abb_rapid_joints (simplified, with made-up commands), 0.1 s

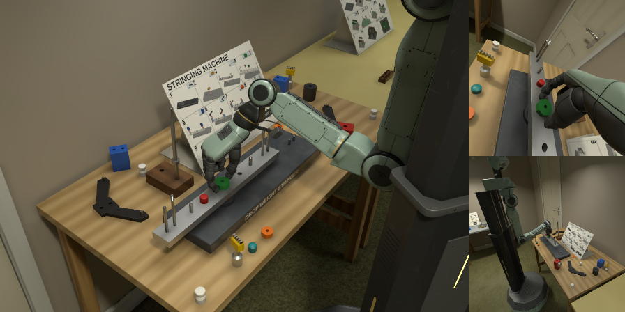R joints -39 -4 115 30 -88 -51, 316 335 104, 0 0 -100, -9 100 0, 18, tips 0 31 149, 39 82 150, 8 53 84, -13 50 75. Torso joints 704. Base. Camera -610 601 895, 77 -25 -59, -30 -95 1
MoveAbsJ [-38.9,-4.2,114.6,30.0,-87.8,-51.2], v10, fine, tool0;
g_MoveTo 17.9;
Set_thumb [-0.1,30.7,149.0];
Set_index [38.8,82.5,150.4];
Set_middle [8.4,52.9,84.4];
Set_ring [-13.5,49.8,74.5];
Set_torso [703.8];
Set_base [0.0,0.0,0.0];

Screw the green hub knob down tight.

g_MoveTo 4.6;
Set_thumb [-1.1,40.7,149.0];
Set_index [40.8,73.5,149.4];
Set_middle [8.4,52.9,83.6];
Set_ring [-13.5,49.8,73.8];
